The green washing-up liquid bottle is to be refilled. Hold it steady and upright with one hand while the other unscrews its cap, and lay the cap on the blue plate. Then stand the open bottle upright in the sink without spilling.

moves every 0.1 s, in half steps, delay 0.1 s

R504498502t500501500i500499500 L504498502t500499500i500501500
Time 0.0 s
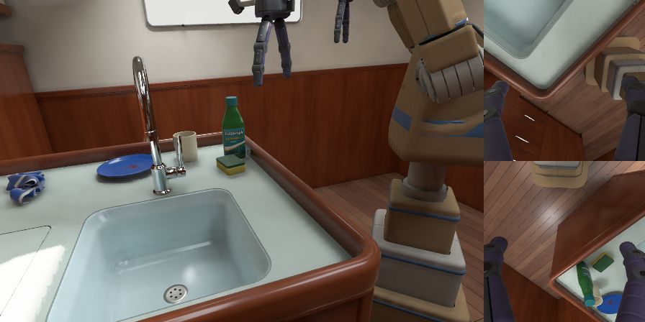C521 R576494473500600500453500412126t500426646i500574647e625458507 L517510387500600500546500589126t500575646i500426647e572449399

R498504504494506500500t500512500i500488500 L506498504500504500500t500488500i500512500
R488514510486516502500 L506496508500508500500
R474526520476530504500t500511500i500489500 L508496516500514500500t500489500i500511500e506498504
R460538526466542504500t500507499i500490499 L510496522500520500500t500493500i500511500e512496508
R456544526460548502500t500506500i500491500 L512494526500524500500t500494500i500511500e512496510
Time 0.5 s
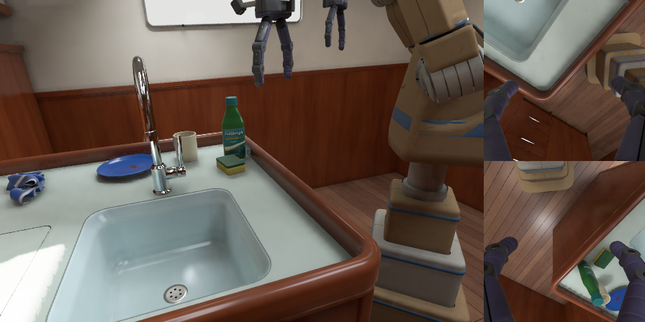C521 R570499475497599484437486424104t500439646i500560647e626457513 L518510390500600500555500583104t500561646i500440647e574449400

R452546526454552504500t500505500i500496500e532476536 L514494530500530500500t500495500i500511500e512496512
R450546528454554506500t500501500i500499500e542472542 L514496534500534500500t500494500i500511500e514496514
R448548534458556508500t500508501i500481500e528486554 L516496538500536500500t500493500i500510500e516496512
R450550534460554508500t500501500i500498500e510502558 L516494540500538500500t500493500i500504500e518496510
R450552532458554506500t500503500i500494500e502510558 L516496540500540500500t500492500i500504500e516496510
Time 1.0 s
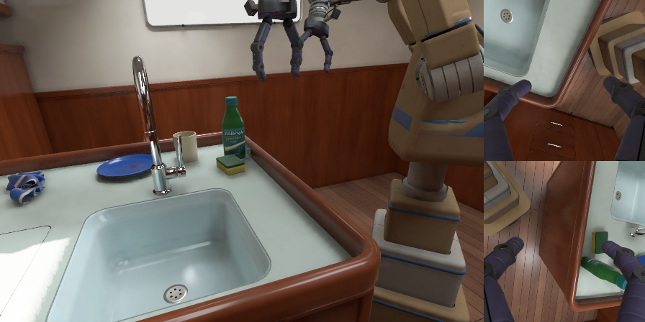C521 R555513482478584451411462474081t500448647i500545647e632453526 L521509400500600500579500562079t500551646i500455647e579447404

R450550528458554506500t500499499i500508499e494518560 L516496540502540500500t500495500i500500499
R450550526456556506500e490530572 L516494540502540500500t500493500i500519498
R452548526458554506500e484544582 L516494538500540500500t500499500i500501500
R452550526458554506500e478552578 L516496540500540500500t500499499e508500510
R450552526456556506500i500501500e472562570 L516496540500540500500t500500499
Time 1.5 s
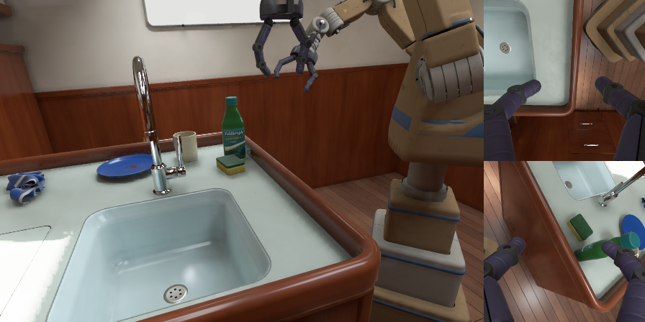C521 R540526488447561440415461535089t500447646i500553646e629462545 L524509410500600500596500528067t500545646i500461647e583447408

R452550524456556506500e466570558 L516494540500538500500t500499500
R450550522458554506500 L516496538502538500500e504500504
R450550522458554506500 L514496536502538500500e502500502
R450552514458552506500 L514496534500536500500e498502504
R450550508464546506500 L512496530500530500500e494504506
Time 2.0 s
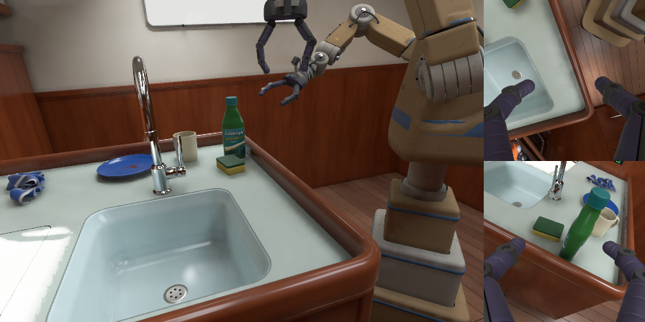C521 R525540495419537455446483583090t500447646i500553646e618480554 L528508421500600499600500492070t500544646i500457647e585447410

R446552498470538504500 L512496524502526500500e494502504
R446552488478528504500 L510498520502522500500e494502500
R454546484484520502500 L508498514500516500500e494502500
R468532486490514502500 L506498510500510500500e490502500
R482518492494508502500 L506498506500506500500e490502500
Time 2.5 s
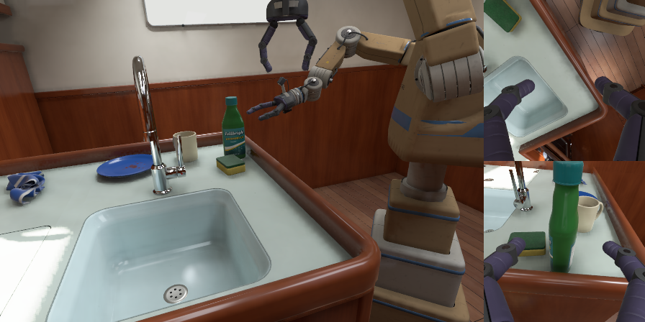C521 R511553493409528470468499595090t500447646i500553646e607497547 L529508426500600500597500474070t500544646i500457647e585447411

Le490502500
R502498498 L504498502
hold
L504498500
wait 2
R504494500 L506496500
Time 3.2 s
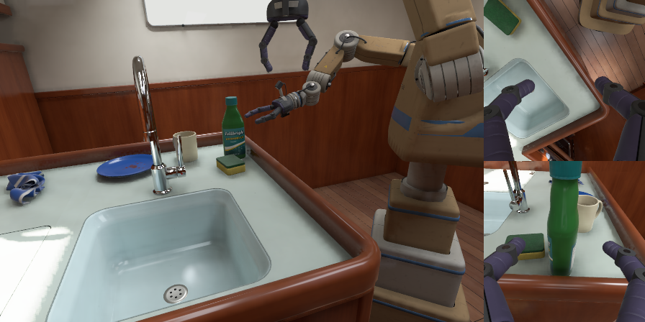C521 R510554493408527470469500595090t500447646i500553646e606499547 L529508426500600500596500473070t500544646i500457647e585447412

hold
L506496500
hold
hold
R488500496t500505500i500494500
R474506490
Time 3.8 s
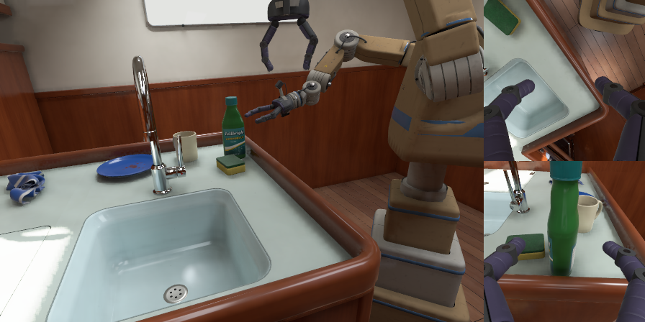C521 R510553492408527470469500595090t500447646i500553646e606499546 L530507426500600500596500473070t500544646i500457647e586447411

R462510486t500505500
R456512484i500495500
R452512482
R456512484t500501500
R464510488t500502500
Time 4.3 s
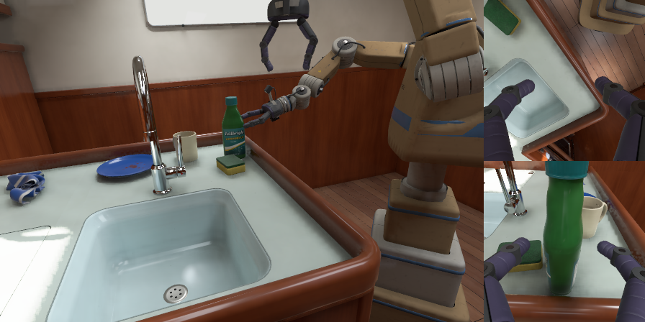C521 R498557488409527470469500595077t500452646i500545646e601508536 L530507426500600500596500473070t500544646i500457647e586447411

R476506492t500503500
R490500496i500493500
Rt500513499i500477497
Rt500505500i500492500
Rt500504500
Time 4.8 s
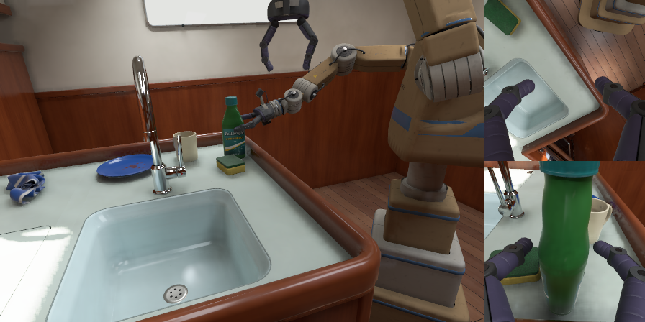C521 R493559486408527470469500595056t500460646i500533646e600511533 L530507426500600500596500473070t500544646i500457647e586447411

Rt500504500i500503501
hold
Rt500505500
Rt500504500 L504498500
Rt500504500
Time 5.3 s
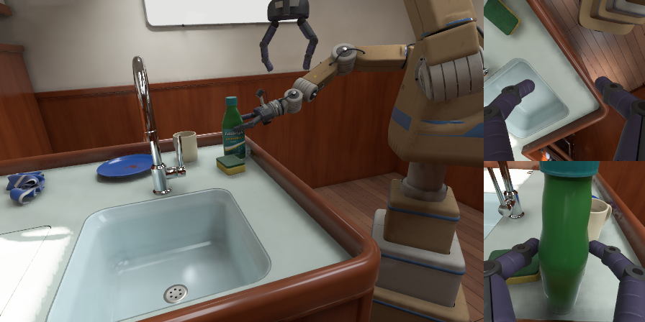C521 R493559486408527470469500595052t500466646i500534646e600511533 L530507426500600500596500473070t500544646i500457647e586447411

Rt500504500
Ri500494500
Rt500518495i500471492
Rt500532487i500452478
R504494502t500540480i500446468
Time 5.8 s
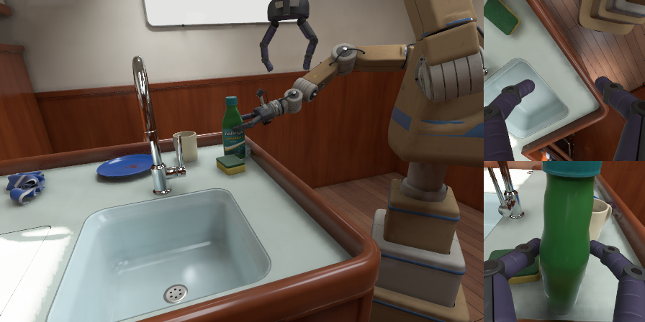C521 R493559486408527470469500595045t500469646i500531646e600511533 L530508426500600500596500473070t500544646i500457647e586447411

R504478500i500447469
R504458500t500541480i500445467
R504442500t500539481
R506434496
R518444478500494500500
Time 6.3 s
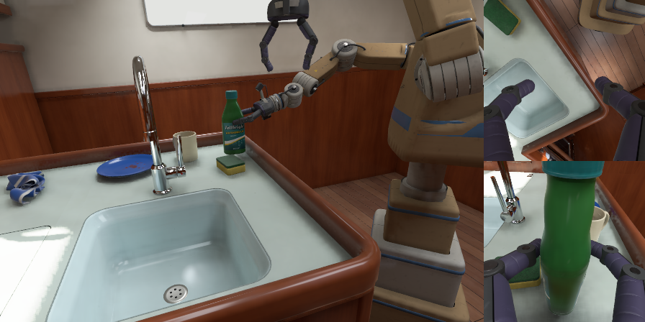C521 R493550486408527470469500595043t500471645i500531646e601503534 L530508426500600500596500473070t500544646i500457647e586447411

R530462458500488500500
R540478444500486502500
R544490438500484502500
R546494432500482500500
R546496434500482500500
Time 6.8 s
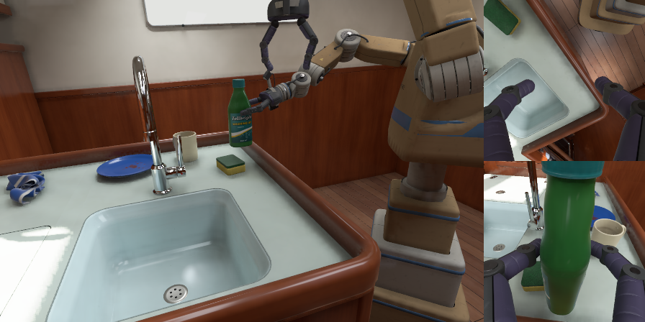C521 R501544473412527460459500591043t500471645i500531646e602497533 L530508426500600500596500473070t500544646i500457647e586447411

R548498430500480500500
R548496432500480500500
R546496432498482500500
R546496432498482500500
R546496434500482500500
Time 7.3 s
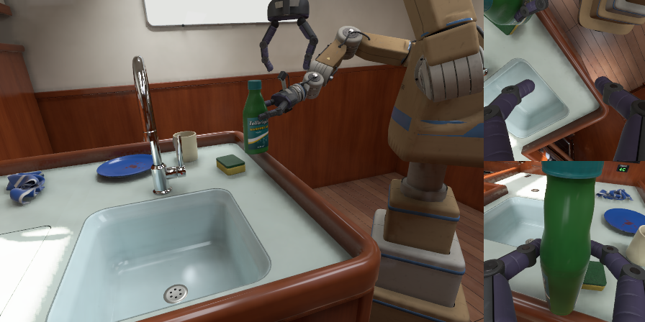C521 R513544454420526446444500583043t500471645i500531646e601496529 L530508426500600500596500473070t500544646i500457647e586447411

R548496432500480500500
R546496432500482500500
R546496432500482500500
R542496438500482500500
R538496448500486500500
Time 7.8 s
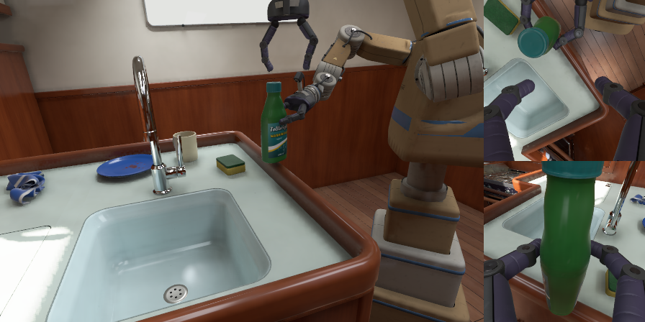C521 R525544435430527433431500572043t500471645i500531646e600496523 L530508426500600500596500473070t500544646i500457647e586447411

R528496462500490500500e496512490
R518496480500494500500e494520500
R510496492498496500500e498510502
Re500502500
hold
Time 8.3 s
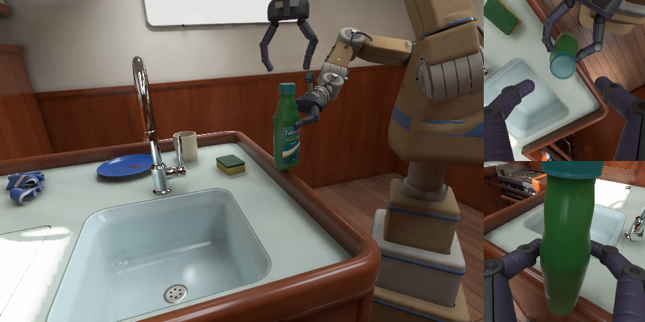C521 R530544428435527429426500567043t500471645i500531646e600498522 L530508426500600500596500473070t500544646i500457647e586447412

hold
L504512502500502500500t500495500i500505500
L504530506500504500500e506508530
L504542508500506500500
L504544506500508500500t500495500i500505500
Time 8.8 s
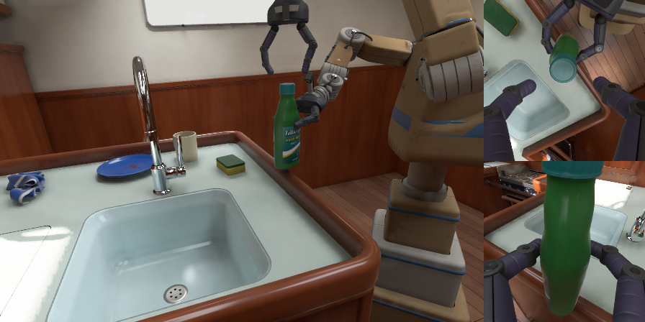C521 R530544428435527428426501567043t500471645i500531646e600498522 L530512427500600500596500471062t500540646i500461647e587448417

L504540504t500495499i500508499
L504528504500504502500t500481496i500527493
L504512502t500492499i500511498
L504502500t500503501i500495501
L504498500500500500500t500509502i500488503
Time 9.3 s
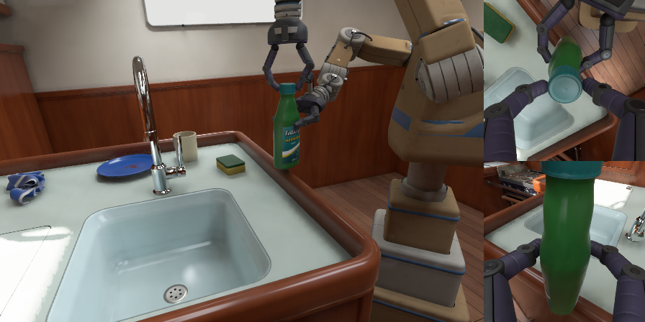C521 R530544428435527428426500567043t500471645i500531646e600498522 L530520428500600500595500467036t500528645i500475644e588451424

Lt500496500i500506500
Lt500475493i500534488
Lt500496500i500504500
Lt500499500i500502500
Lt500483494i500525491
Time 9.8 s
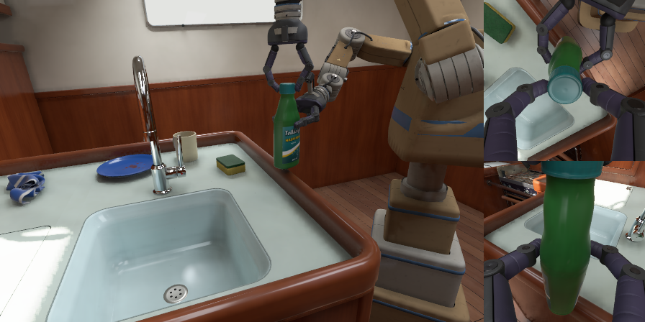C521 R530544428435527429426500567043t500471645i500531646e600498522 L530520428500600500595500467035t500527645i500475646e588451424

Lt500467485i500545475
Lt500462480i500552465
hold
Lt500462480i500552465
Lt500463480
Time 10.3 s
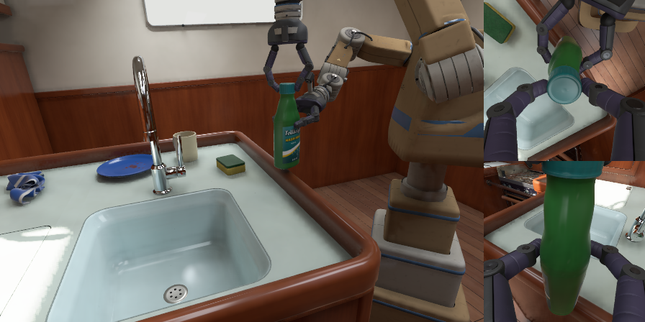C521 R530544428435527428426500567043t500471645i500531646e600498522 L530520428500600500595500467031t500524645i500476645e588451424

hold
hold
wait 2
L504496502
hold
hold
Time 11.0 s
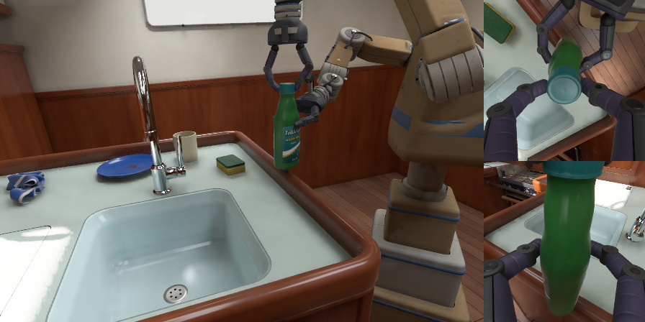C521 R530544428435527428426501567043t500471645i500531646e600498522 L530520428500600500595500467031t500524645i500476645e588451424

L504496500500488500500
L504496500500474500500
L504496500500468500500
Rt500538483i500444466 L504496500500466500500
L504496500500466500500
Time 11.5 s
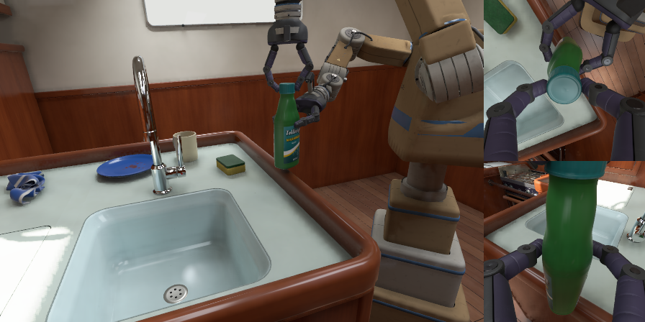C521 R531544427436527428425500566043t500473644i500533647e600498522 L530520428500600500599500487031t500524645i500476645e588451423

L504496500500464500500
Rt500535485i500442464 L504496500500464500500
R502498502500506500500 L506496500500464500500
L506496500500462500500
Ri500442463 L504496500500464500500
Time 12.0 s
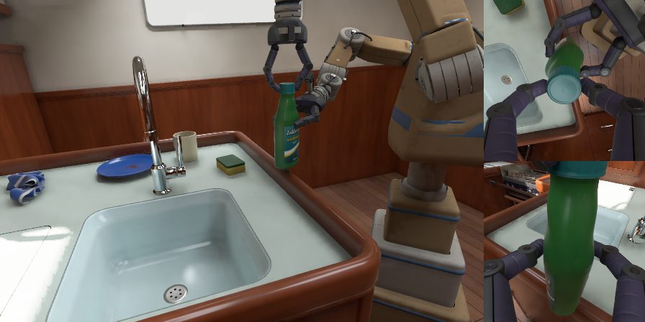C521 R531544428437527427425500566043t500473644i500533647e600498522 L530520428500600501599500517031t500524645i500476645e589450422

L504496500500464500500
R502496500 L504496500500468500500
Rt500537483 L504496500500480500500
hold
hold
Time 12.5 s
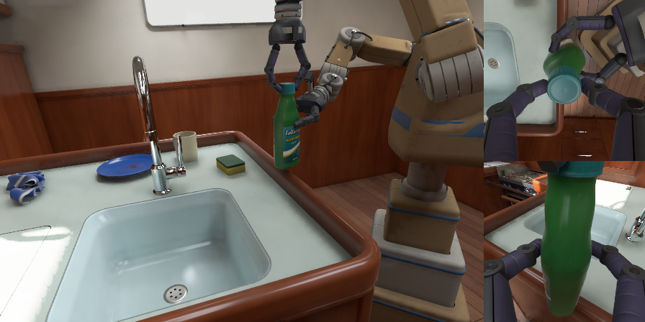C521 R530544428435527429426500567043t500471644i500531646e600497522 L530520428500600501593500538031t500524645i500476645e589449421

L504496502500472500500t500465483i500550468e488506508
L504496502500442500500t500471487i500544475
L504496502500420498500t500475490i500539481e490502500
L504496500500404498500t500477492i500535484
L504496500500398500500t500479493i500533486e492500496
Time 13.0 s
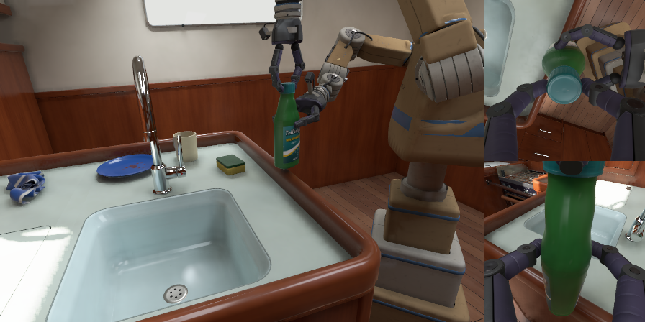C521 R530544428435527429426500567043t500472644i500531646e600497522 L530520428500600500558500581032t500525645i500476646e588450422

L506496500500398500500t500480493i500531487e494502500
L504496502500398500500t500481493i500529488
L504496502500396500500t500482494i500528489e492500496
L504496500500398500500i500527489e490504502
L504496500500396500500
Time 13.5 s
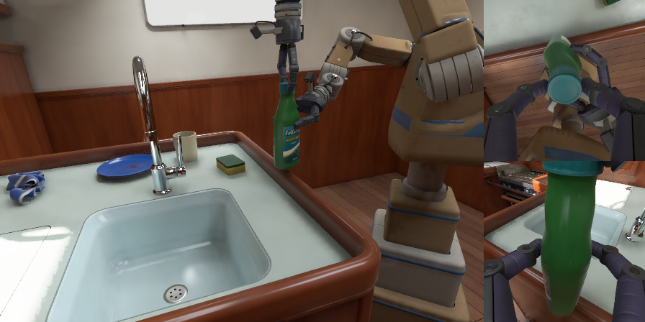C521 R530544428435527429426500567043t500472644i500531646e600498522 L530520428500600500467500594032t500525645i500476646e589450422

L504496502500398500500t500483494i500526490e490500498
L504496502500400500500
L502496500500398500500e490502498
L504496500500396500500e490502500
L504496502500396500500
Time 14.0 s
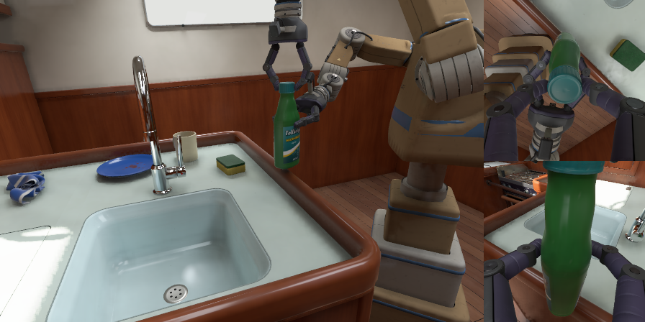C521 R530544428435527429426500567043t500472644i500531646e600498522 L530520428500600500404500527033t500525645i500476646e588450422

L504496502500398500500e492500498
L504496500500398500500
L504496500500398500500e492502498
L504496500500396498500e490502500
L504496500500398498500e490502500
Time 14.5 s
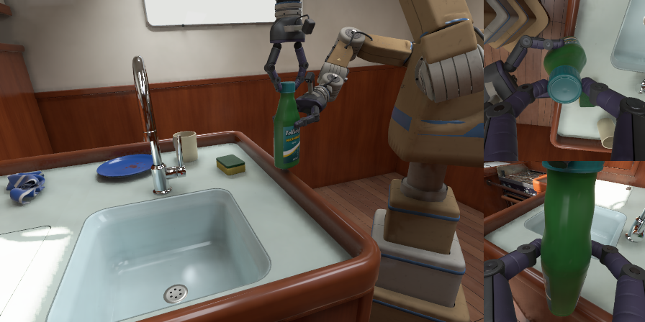C521 R530544428435527429426500567043t500471644i500531646e600497522 L530520428500600500422500437033t500525645i500476646e589450422

L504496500500398500500e492502498
L504498500500398500500
L504496500502398500500e494498494
L504492502502404500500
L504478502500446500500
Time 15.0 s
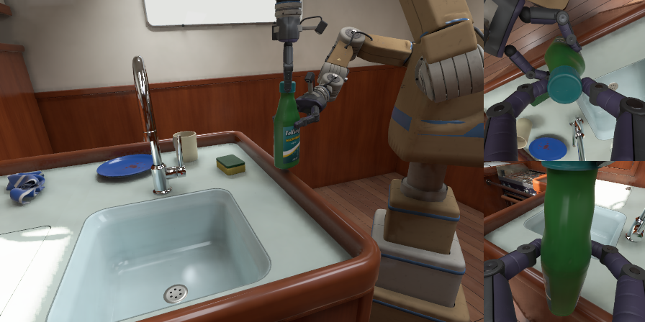C521 R530544428435527429426500567043t500471644i500531646e600497521 L530519428500600501505501400033t500525645i500476646e589449421

L504462500500486500500
L504458500500514500500
L504464500500524500500
L502478500500516500500
hold
